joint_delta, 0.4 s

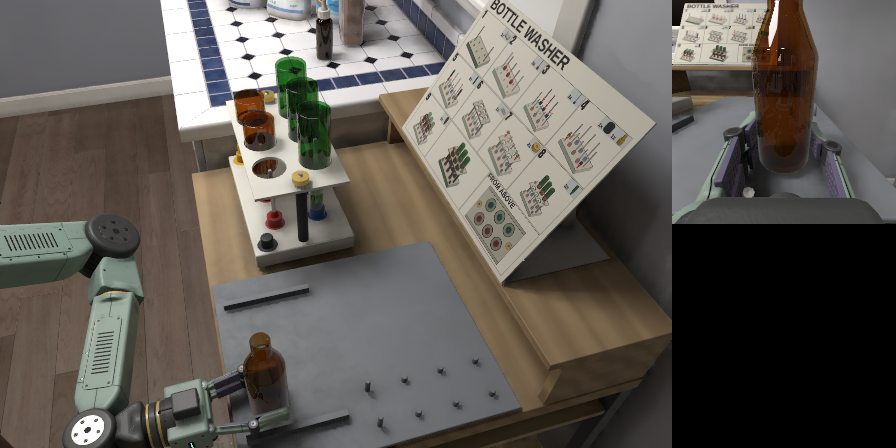R joints -38 61 114 129 37 -97 -89, 717 -195 840, 100 0 0, 0 -100 0, 55. Torso joints 620. Base. Camera 689 -602 1582, 21 68 -70, 96 -28 1

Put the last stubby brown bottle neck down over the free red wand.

R503596370580323454694491 T501 B500500500
